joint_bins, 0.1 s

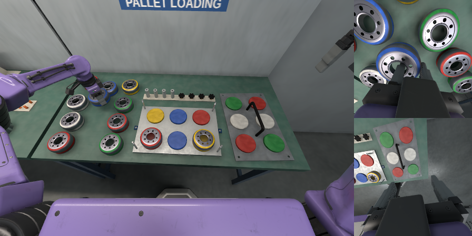R joints 152 0 -44 77 50 -99 -13, 476 -490 384, 0 0 -100, 0 -100 0, 94. L joints 107 45 46 65 -41 -80 -17, 600 407 81, 0 0 -100, -77 -64 0, 39. Torso joints 806. Base. Head 0 57. Camera 121 1 649, 54 0 -84, 0 -100 0

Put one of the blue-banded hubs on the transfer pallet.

128 128 128 128 128 128 128 255 128 128 128 127 128 128 128 75 128 128 128 128 128 128
